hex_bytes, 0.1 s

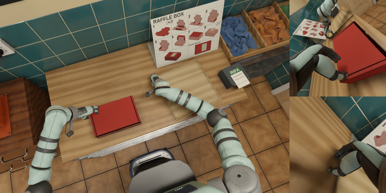R 57 995 393, -1 100 3, -23 -3 97, 31, tips 13 18 104, 18 61 105, 3 62 106. L -261 878 177, 1 100 0, -83 0 -55, 38, tips 13 -14 104, 17 -65 105, 4 -65 105. Base. Camera 1010, 0 95 30, 100 -1 0

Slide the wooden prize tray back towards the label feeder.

80D7F07B78008008009B480080080080080080080080080080080080080080080084B800800800800800800800800800800800800
